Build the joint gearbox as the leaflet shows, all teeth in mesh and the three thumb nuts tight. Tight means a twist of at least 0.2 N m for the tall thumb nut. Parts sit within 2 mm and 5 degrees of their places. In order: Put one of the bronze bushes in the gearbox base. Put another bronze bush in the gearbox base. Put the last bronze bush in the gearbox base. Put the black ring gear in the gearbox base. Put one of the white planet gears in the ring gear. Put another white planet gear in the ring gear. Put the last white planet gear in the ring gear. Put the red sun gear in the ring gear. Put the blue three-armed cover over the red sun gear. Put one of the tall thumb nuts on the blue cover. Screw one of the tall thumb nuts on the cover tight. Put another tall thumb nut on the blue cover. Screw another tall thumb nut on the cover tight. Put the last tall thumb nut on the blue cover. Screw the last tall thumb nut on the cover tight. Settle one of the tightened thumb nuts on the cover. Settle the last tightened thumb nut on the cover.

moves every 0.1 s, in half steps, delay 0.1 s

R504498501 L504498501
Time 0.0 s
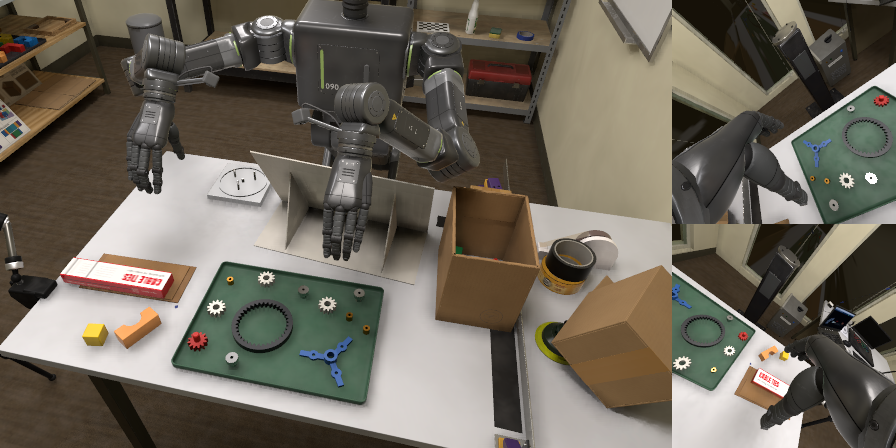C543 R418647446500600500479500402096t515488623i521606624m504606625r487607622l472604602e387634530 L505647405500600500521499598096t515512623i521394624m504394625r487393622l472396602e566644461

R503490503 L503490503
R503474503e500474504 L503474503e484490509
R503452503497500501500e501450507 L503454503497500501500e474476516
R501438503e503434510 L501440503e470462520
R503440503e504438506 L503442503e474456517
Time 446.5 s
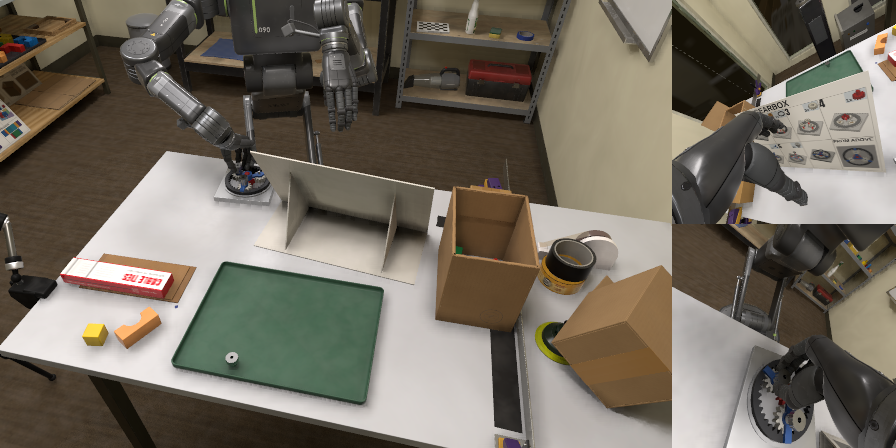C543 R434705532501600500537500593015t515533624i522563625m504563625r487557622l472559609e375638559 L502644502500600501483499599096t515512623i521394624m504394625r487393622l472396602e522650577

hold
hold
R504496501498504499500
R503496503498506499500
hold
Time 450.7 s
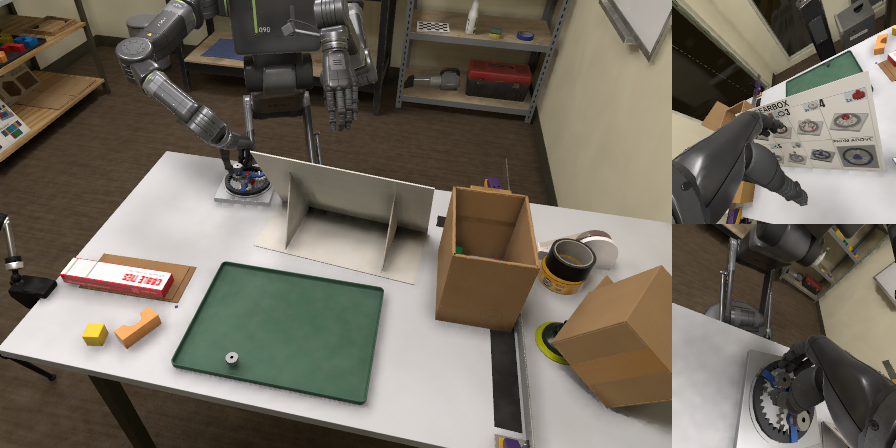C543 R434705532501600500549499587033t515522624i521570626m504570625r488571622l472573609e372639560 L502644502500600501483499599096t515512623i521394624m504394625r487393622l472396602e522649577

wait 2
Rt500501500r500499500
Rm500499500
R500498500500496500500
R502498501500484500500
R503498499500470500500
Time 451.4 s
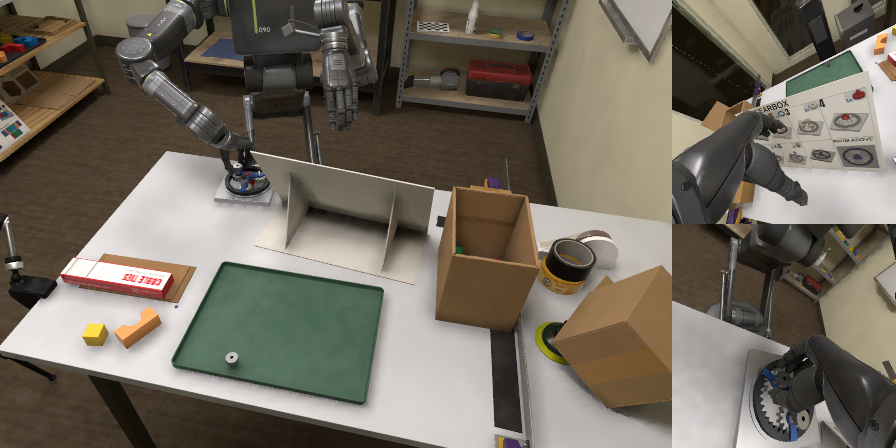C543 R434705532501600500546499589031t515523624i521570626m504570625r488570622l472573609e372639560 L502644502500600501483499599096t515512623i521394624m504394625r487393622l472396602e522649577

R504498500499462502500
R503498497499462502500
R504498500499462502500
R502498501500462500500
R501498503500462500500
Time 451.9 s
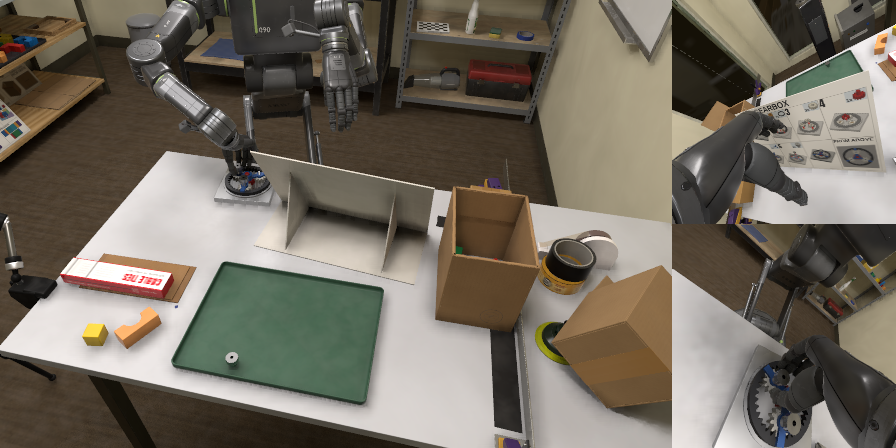C543 R435705532501600500517500599031t515523624i521570626m504570625r488570622l472573609e380639557 L502644502500600501483499599096t515512623i521394624m504394625r487393622l472396602e522649577

R501498503500462500500e530490490
R502498501497464501500
R502496501497468501500
R501498503499480502500
hold
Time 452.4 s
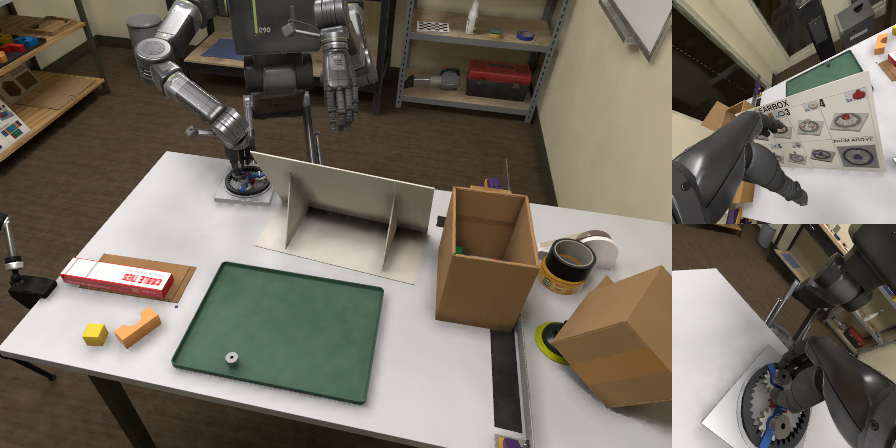C543 R435705532501600500490500599031t515523624i521570626m504570625r488570622l472573609e386637556 L502644502500600501483499599096t515512623i521394624m504394625r487393622l472396602e522650577

R499498502500498500500
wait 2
Rt500501500i500498500m500499500r500498500l500499500
Rt500505500i500494500m500495500r500494500l500495500
Ri500494500
Rt500505500i500493500m500495500r500494500l500495500
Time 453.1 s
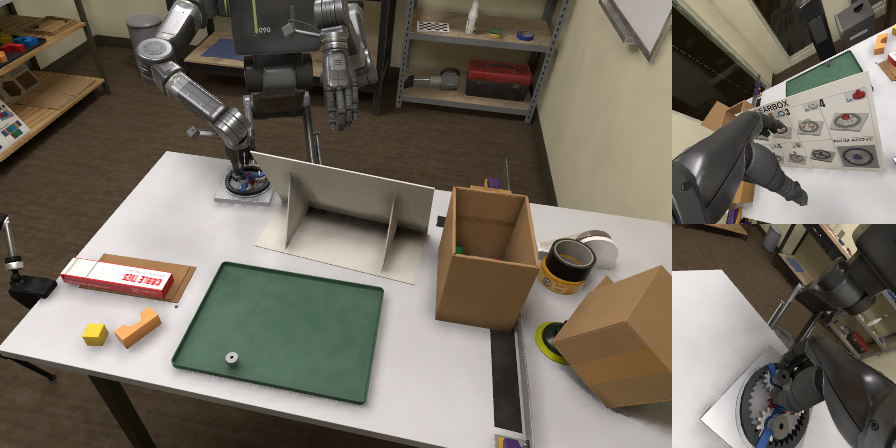C543 R435705532501600500489500599025t515526624i521566626m504566625r488566622l472570609e386637556 L502644502500600501483499599096t515512623i521394624m504394625r487393622l472396602e522650577

Rt500504500i500498499m500495500r500494500l500495500
Rt500504500i500499499m500495500r500494500l500495500
Rt500502500i500495499m500500499r500495500l500494500
Rt502516495i500487497m500497498l500495500
Rt503526490i499482495m500494497
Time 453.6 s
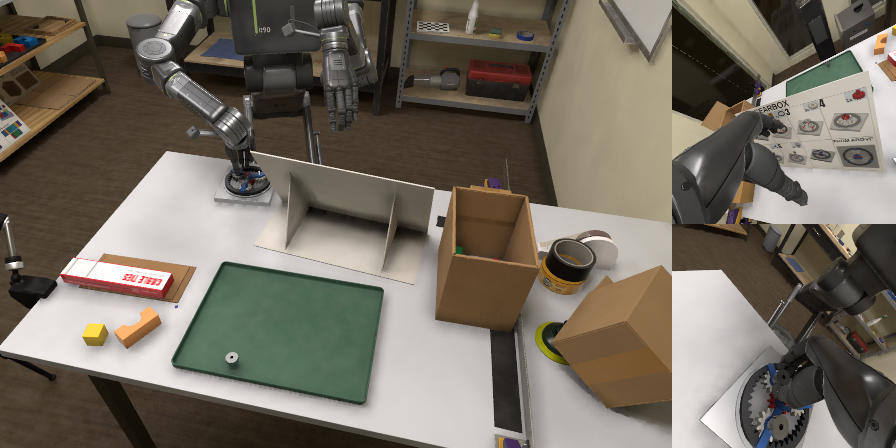C543 R435705532501600500489500599019t515530625i521564626m504563625r488558622l472561609e386637556 L502644502500600501483499599096t515512623i521394624m504394625r487393622l472396602e522650577

Rm500493497
R501496503t503525490i499482494m501491497r500499500l501498500
Rt504525490i499481493
Rt504526489
Rt504527489i498481493
Rt504528488m500491496
Ri498480493
Rt504529487m500490496
Rt504530487i498479492
Rt505532485i498478491
Rt505534483i498477490m501489495
R501496503500502500500
R501496503500506500500t505534484
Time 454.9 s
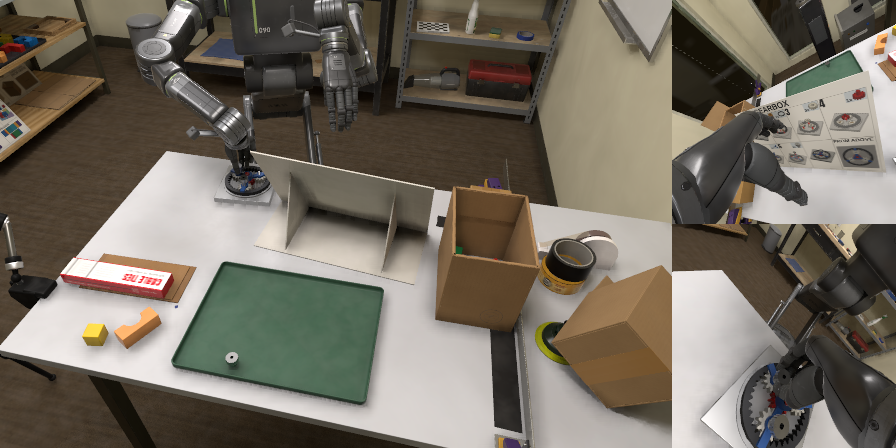C543 R435705532501600500489500599015t514533624i521563626m503562625r488556622l473557609e386637556 L502644502500600501483499599096t515512623i521394624m504394625r487393622l472396602e522650577

R503496503500512500500t506534484
R503496503500522500500
R503496503500530500500
R503496503498536499500
R503496503498538499500
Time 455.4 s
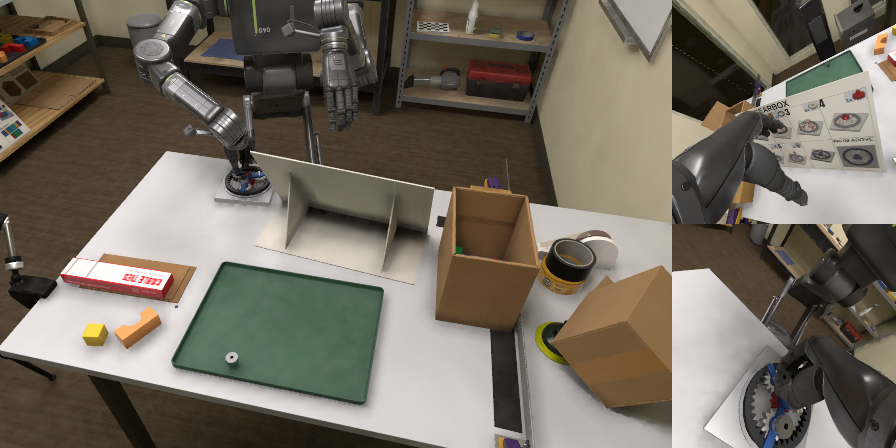C543 R434705532500600500504500600015t512532624i521562626m503562625r488556622l473557609e382638557 L502644502500600501483499599096t515512623i521394624m504394625r487393622l472396602e522650577

R503496503498540499500
R506496502500534500500t511534484i498478491
R506496502500522500500e488496504
hold
Rt513534484m501490496
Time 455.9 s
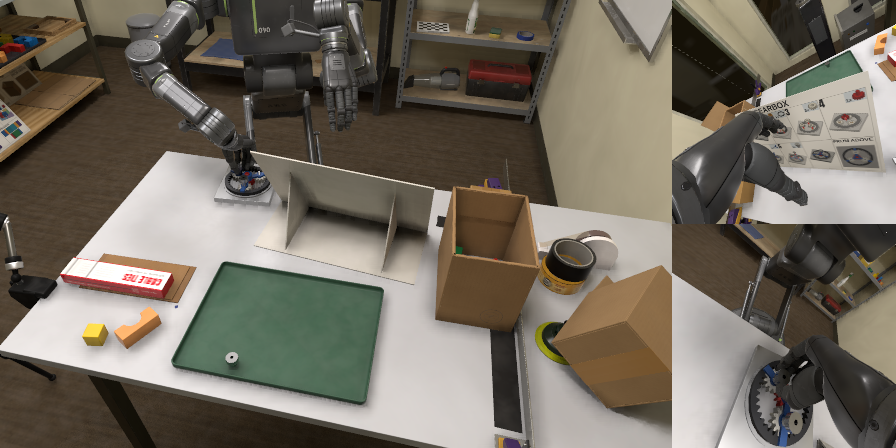C543 R434705532500600500528500596014t510533623i520563626m503562625r488556622l473557609e378639558 L502644502500600501483499599096t515512623i521394624m504394625r487393622l472396602e522650577

hold
hold
R504496501498504499500
R504496501498508499500
hold
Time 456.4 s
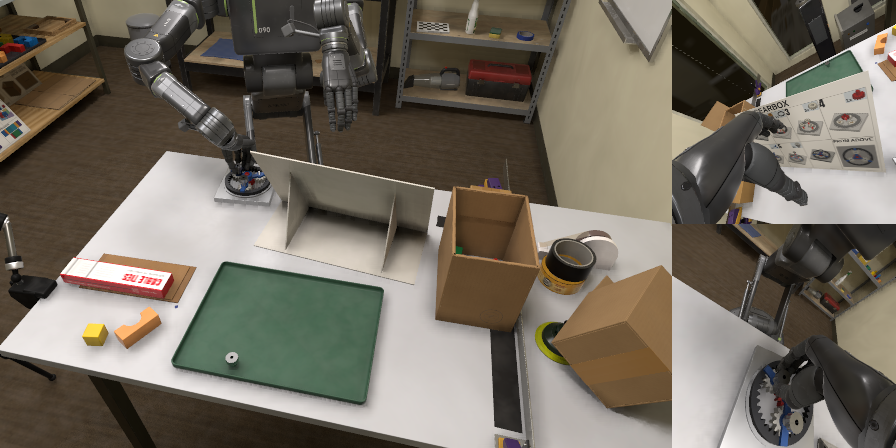C543 R434705532500600500529500596015t514532624i520563626m504562625r488556622l473557609e377639558 L502644502500600501483499599096t515512623i521394624m504394625r487393622l472396602e522650577

hold
R504496501500508500500
R506496500500512500500
hold
R506496500498506499500
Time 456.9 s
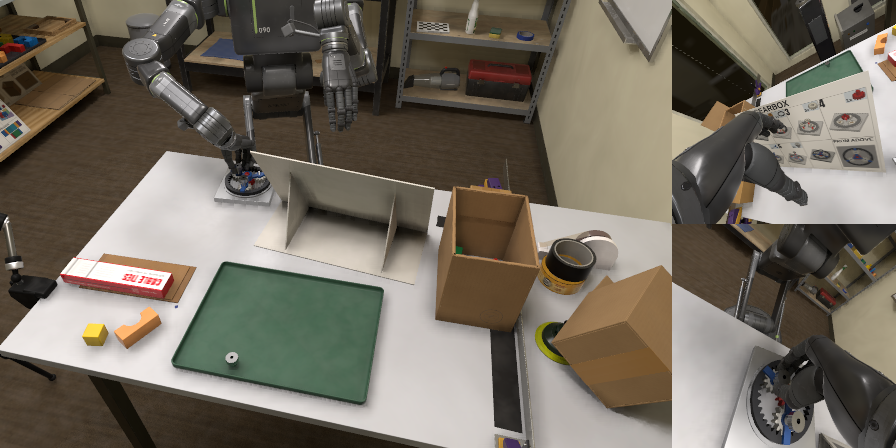C543 R434705532500600500535500594015t514532624i520563626m504562625r488556622l473557609e376639559 L502644502500600501483499599096t515512623i521394624m504394625r487393622l472396602e522650577

hold
hold
hold
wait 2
R504496500499506497500
R504496500499508497500
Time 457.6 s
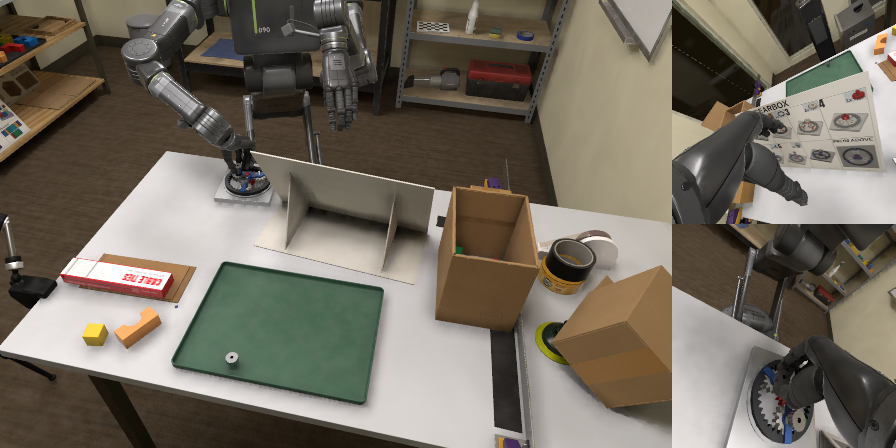C543 R434705532500600500537500593015t515532624i520563626m504562625r488556622l473557609e376639559 L502644502500600501483499599096t515512623i521394624m504394625r487393622l472396602e522650577

hold
R506496500500504500500
hold
hold
R506496500498504499500
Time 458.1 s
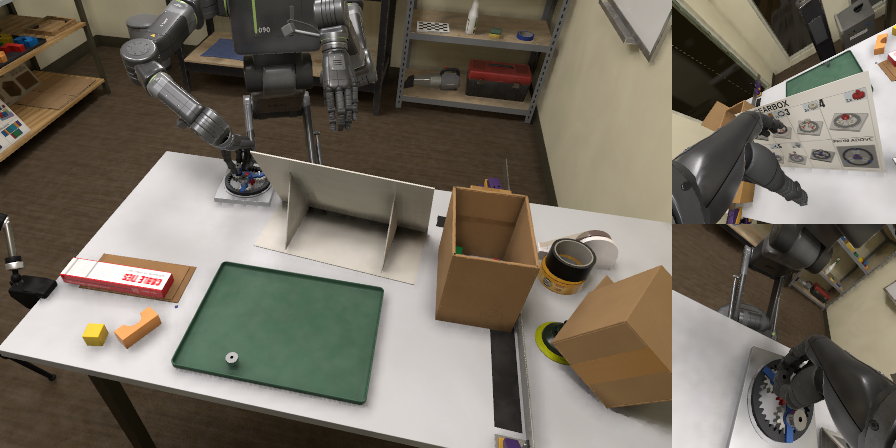C543 R434705532500600500540499592015t515532624i520563626m504562625r488556622l473557609e375639559 L502644502500600501483499599096t515512623i521394624m504394625r487393622l472396602e522650577

R506496502498506499500
hold
hold
hold
R504496500498504499500
R504496500498506499500
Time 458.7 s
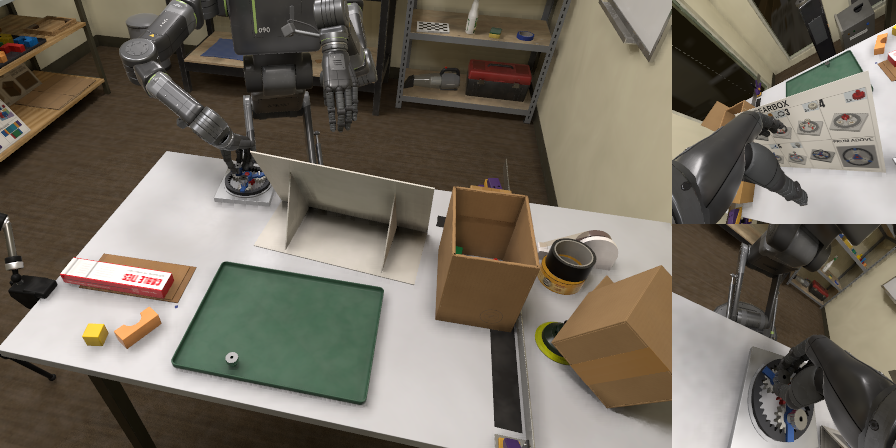C543 R434705532501600500542500591015t514532624i520563626m504562625r488556622l473557609e374639559 L502644502500600501483499599096t515512623i521394624m504394625r487393622l472396602e522650577

R504496500498506499500
hold
hold
R506496500500504500500
R504496500500508500500
hold
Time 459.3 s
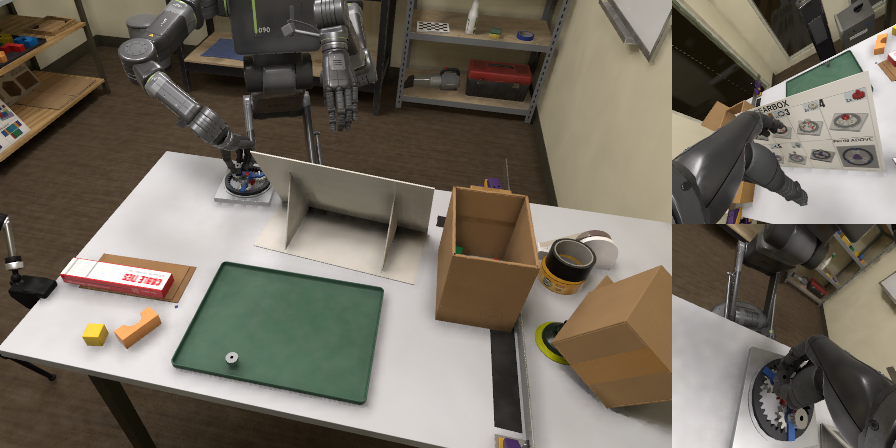C543 R434705532500600500545500589015t514532624i520563626m504562625r488556622l473557609e373639560 L502644502500600501483499599096t515512623i521394624m504394625r487393622l472396602e522650577

hold
hold
R506496500498506499500
R506496500498510499500
hold
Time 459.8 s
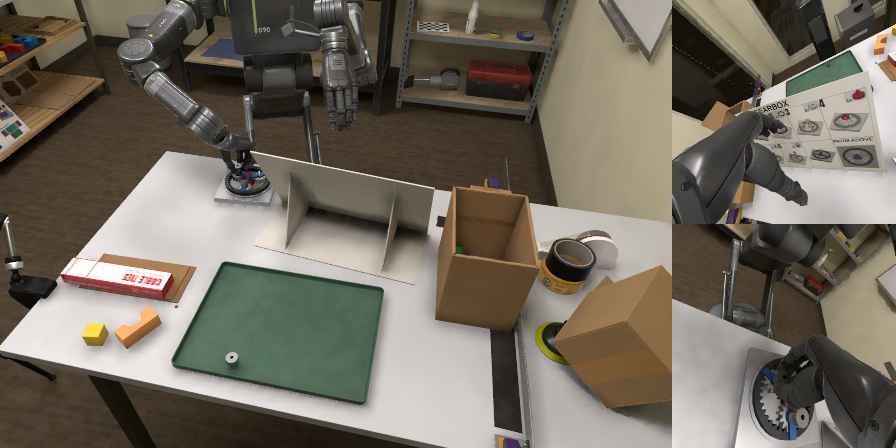C543 R434705532500600500549500587015t514532624i520563626m504562625r488556622l473557609e372639560 L502644502500600501483499599096t515512623i521394624m504394625r487393622l472396602e522650577

hold
hold
R504496500498508499500
R504496500498512499500
hold
Rt510534484m501488495
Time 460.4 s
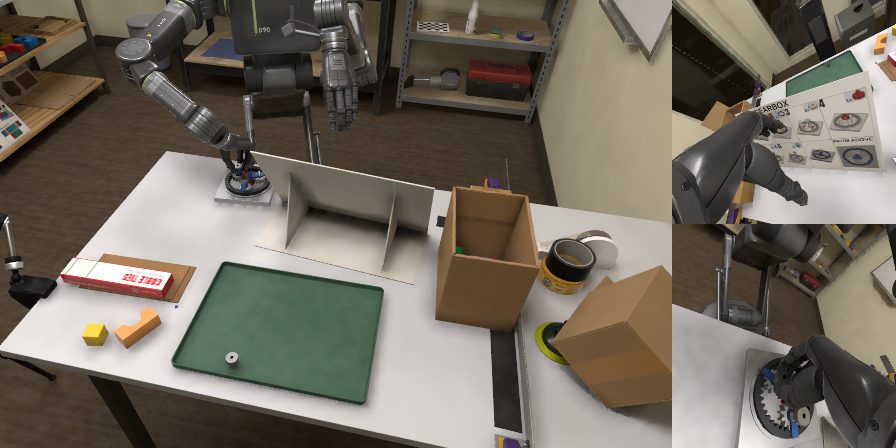C543 R434705532500600500554500584015t514532624i520563626m504562625r488556622l473557609e371640561 L502644502500600501483499599096t515512623i521394624m504394625r487393622l472396602e522650577

hold
hold
R504496500500506500500
R504496500500510500500
R504496500498510499500
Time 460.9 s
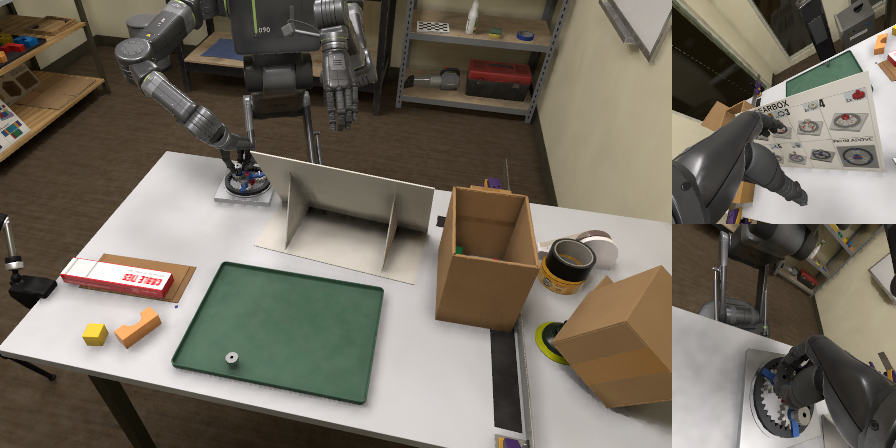C543 R434705532500600500555499583015t514532624i520563626m504562625r488556622l473557609e370640561 L502644502500600501483499599096t515512623i521394624m504394625r487393622l472396602e522650577

hold
hold
hold
R501498503500500500500
hold
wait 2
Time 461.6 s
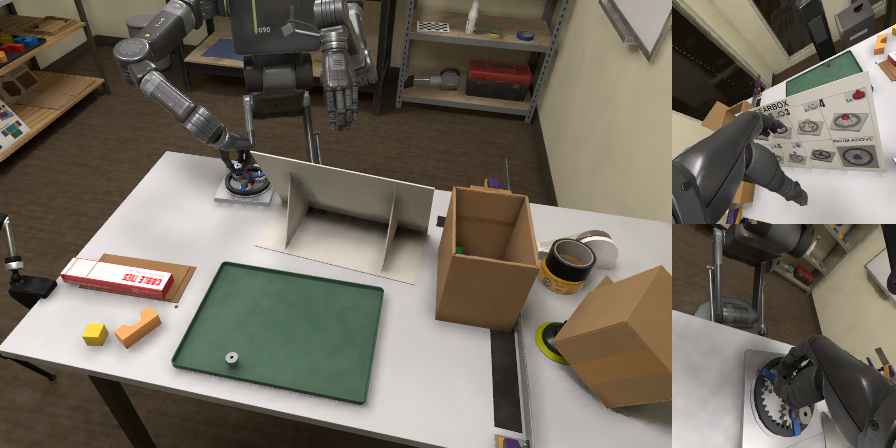C543 R434705532501600500557499582015t514532624i520562626m504562625r488556622l473557609e370640561 L502644502500600501483499599096t515512623i521394624m504394625r487393622l472396602e522650577

R501498503500500500500
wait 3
Rt507525490i500484494m500491496
Rt502508498i500495499m500497499
Rt500499500i500501500m500501500r500501500l500501500
Rt500499500i499502500m501501500r500502500l500502500
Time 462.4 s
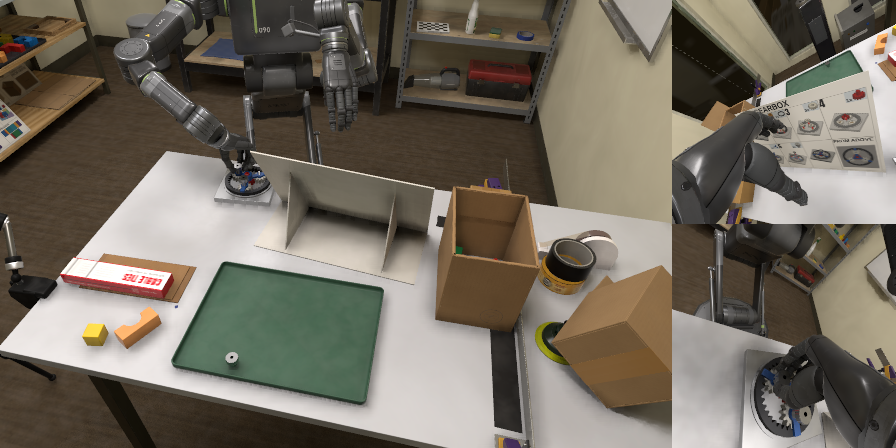C543 R434705532501600500557499582018t513531624i521563626m504563625r488556622l473558609e370640561 L502644502500600501483499599096t515512623i521394624m504394625r487393622l472396602e522650577

Rt501499500i499502500m500502500r500503500l500503500
Rt501499500i499502500m500502500r500503500l500503500
Rt501494500i500505500m500506500r500508500l500508500
Rt501490500i501509499m500509500r500511500l500512500
Rt501493500i501506499m500506500l500512500
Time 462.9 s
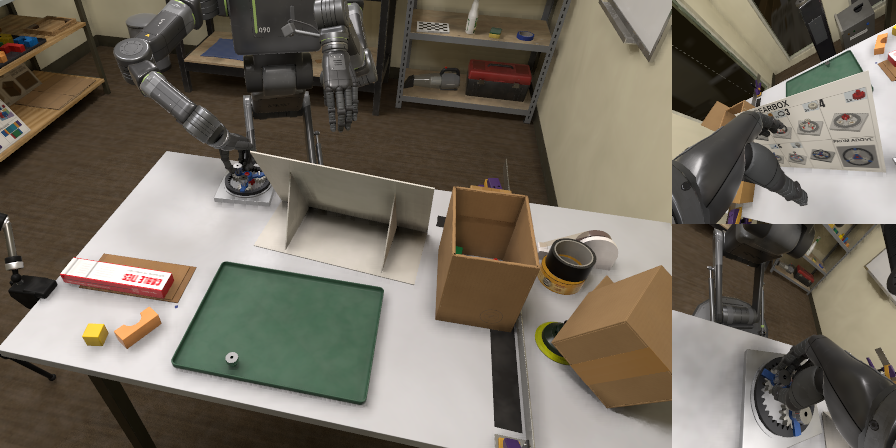C543 R434705532501600500557499582031t514524624i520570626m504570625r488566622l473567609e370640561 L502644502500600501483499599096t515512623i521394624m504394625r487393622l472396602e522650577

Rm500502500r500507500
hold
hold
hold
R504496501498502499500t500501500
R504494500
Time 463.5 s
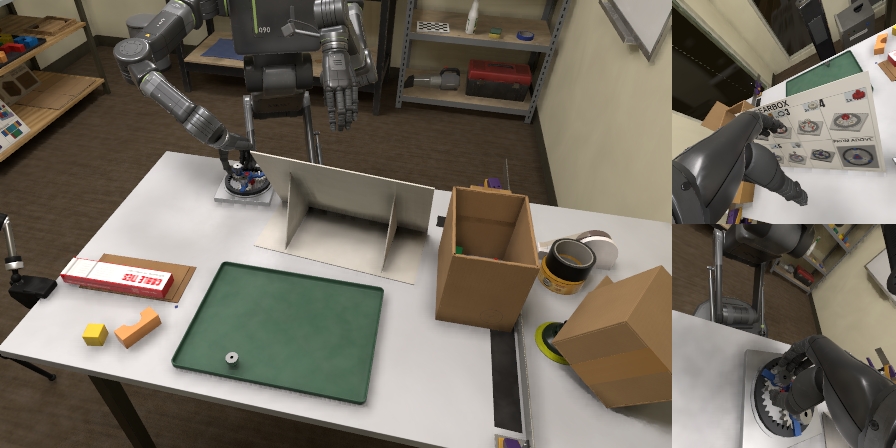C543 R434705532501600500557499582037t515521624i521573625m504572625r488573622l473574609e369640561 L502644502500600501483499599096t515512623i521394624m504394625r487393622l472396602e522650577

R504494500499502502500
R502492501499502502500i500499500
R503490503
R501482503
R501474503
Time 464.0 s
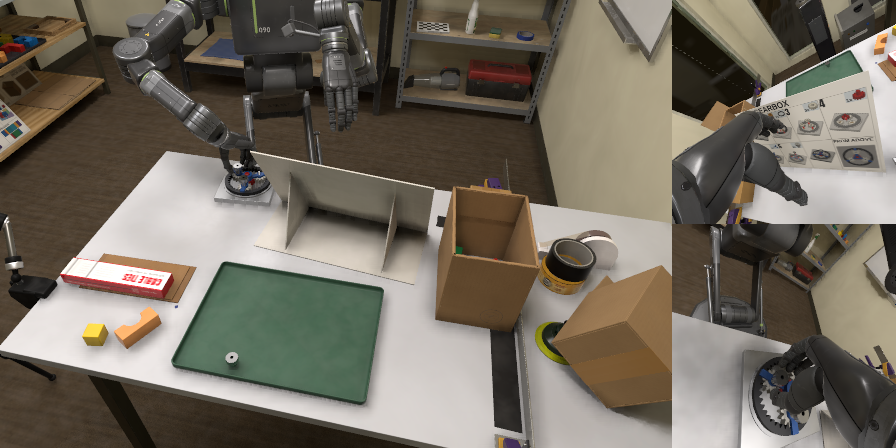C543 R435704532500600499558500581036t515522624i521572625m504572625r488573622l473574609e369639561 L502644502500600501483499599096t515512623i521394624m504394625r487393622l472396602e522650577

R499464502
R501452503
R502448501
R502462501
R501482503
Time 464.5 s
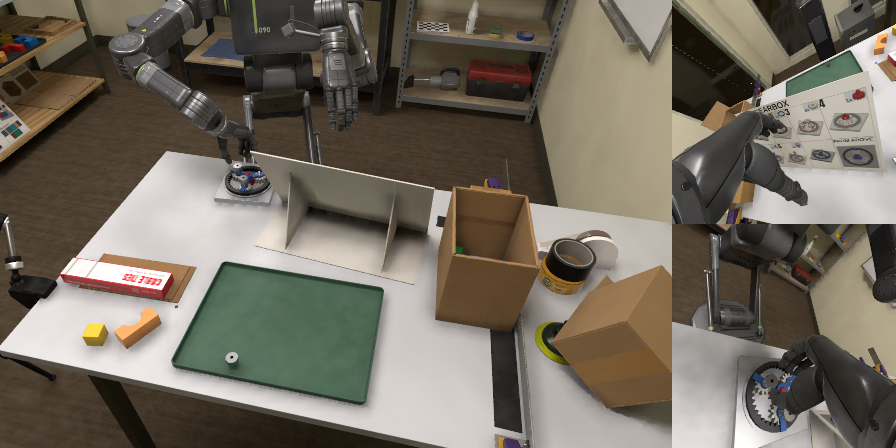C543 R435694531501600499559500581035t515522624i521572625m504572625r488573622l473574609e368635561 L502644502500600501483499599096t515512623i521394624m504394625r487393622l472396602e522649577

hold
hold
R499496502
R489486506500508500500
R473476513500522500500
R443478523500542500500e415482545
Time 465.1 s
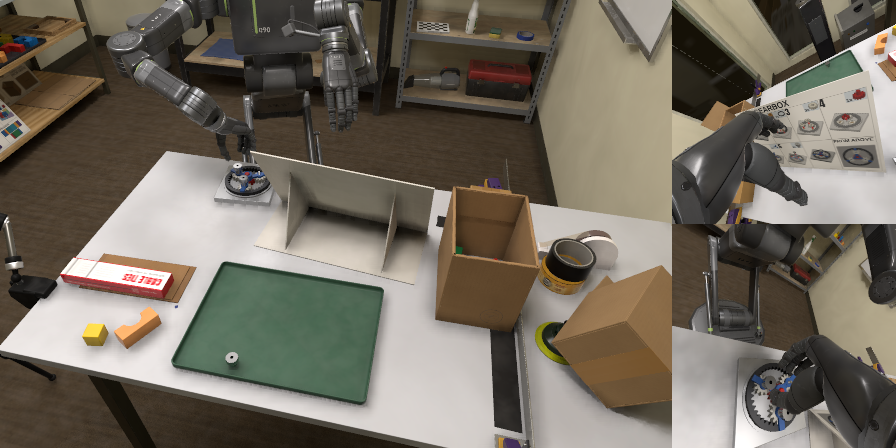C543 R433692532500600499563500578035t515522624i521572625m504572625r488573622l473574609e364635563 L502644502500600501483499599096t515512623i521394624m504394625r487393622l472396602e522650577

R418486532500560500500e387482571
R398490539500570500500e373480596
R395490542500574500500
R395490542500576500500
R397492541501576498500
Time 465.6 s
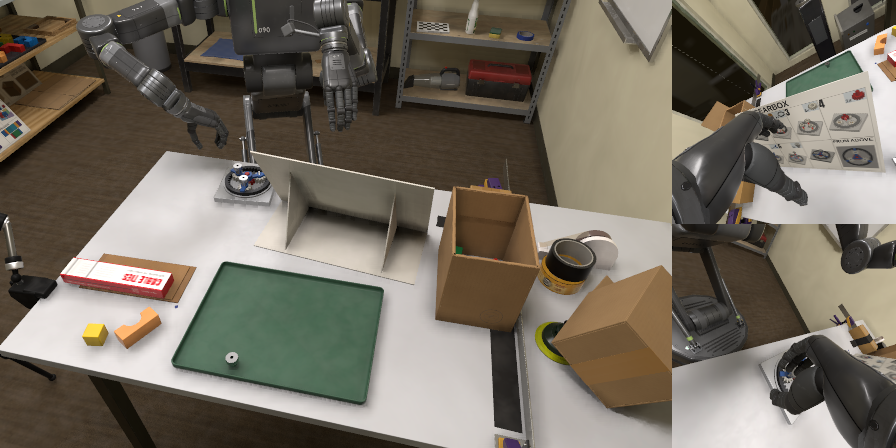C543 R410690540500600499594501533035t515522624i521572625m504572625r488573622l473574609e336630585 L502643502500600501483499599096t515512623i521394624m504394625r487393622l472396602e522649577

R396492540501576498500
R393494541500576500500
R393492541500578500500
R395490542500576500500
R394490539500576500500
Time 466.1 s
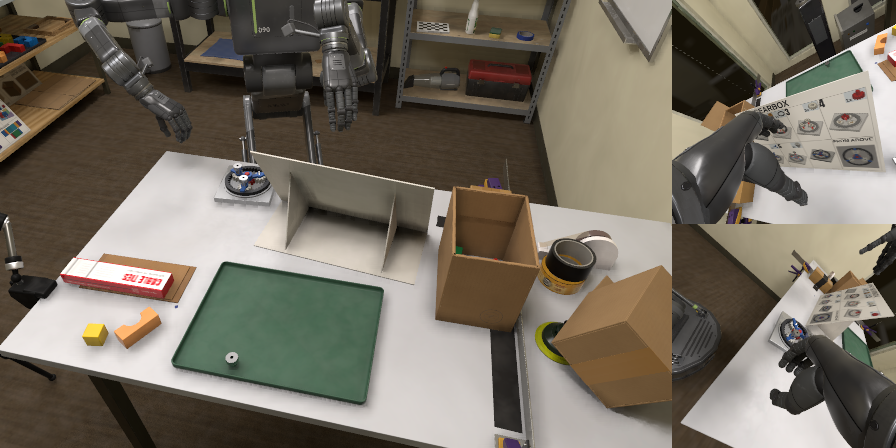C543 R384688550500600499596500470035t515522624i521572625m504572625r488573622l473574609e321621618 L502644502500600501483499599096t515512623i521394624m504394625r487393622l472396602e522650577

R396490540500576500500e489462629
R395490542500576500500e499462625
R394490544500576500500e508462620
R392490543500576500500
R395492542502576501500
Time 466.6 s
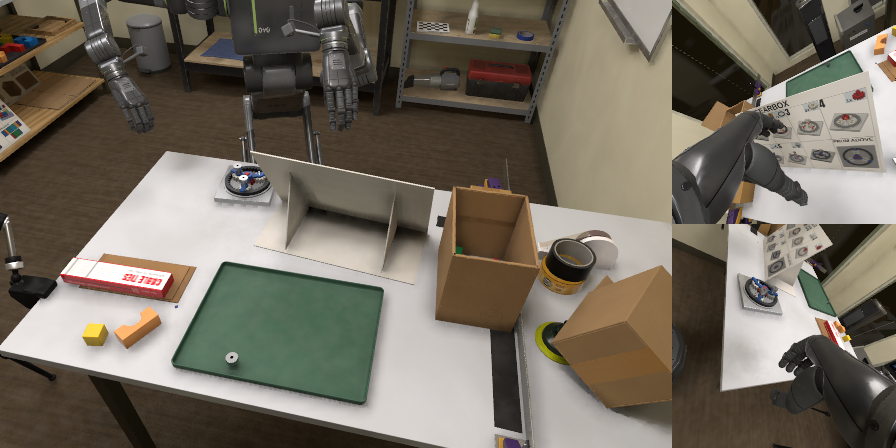C543 R358687559500600499560499420035t515522624i521572625m504572625r488573622l473574609e321611647 L502643502500600501483499599096t515512623i521394624m504394625r487393622l472396602e522649577

R395492542502576501500
R396490540500576500500e527458567
R396490540499576502500e525464560
R396490540499578502500e524476553
R396492540500576500500e521490545
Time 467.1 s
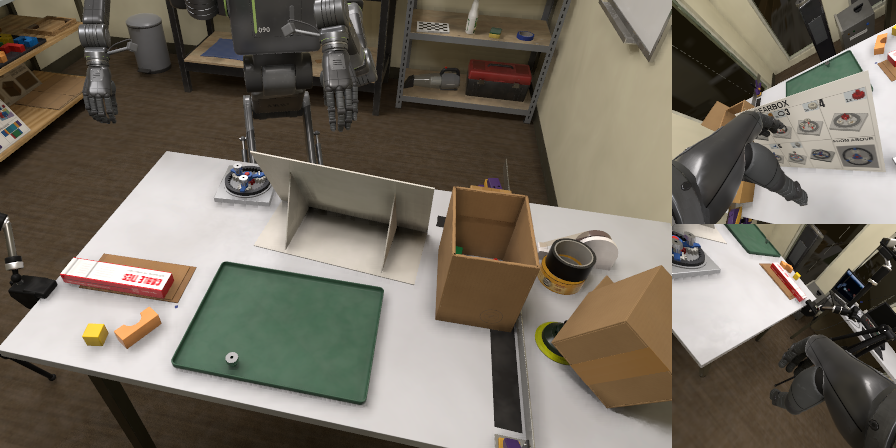C543 R333685569499600500501500400035t515522624i521572625m504572625r488573622l473574609e327602663 L502643502500600501483499599096t515512623i521394624m504394625r487393622l472396602e522649577

R394492539500576500500e516506541
R394492539500576500500e512518535
R394492539502578501500e508522529
R401494538502572501500
R419492530499560502500
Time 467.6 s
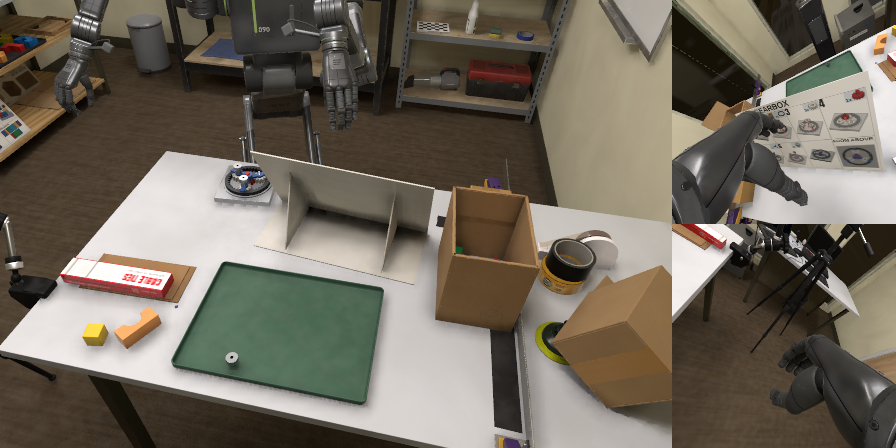C543 R307684579500600500443500418035t515522624i521572625m504572625r488573622l473574609e330605671 L502644502500600501483499599096t515512623i521394624m504394625r487393622l472396602e522650577

R449492518499538502500
hold
hold
R503498499
hold
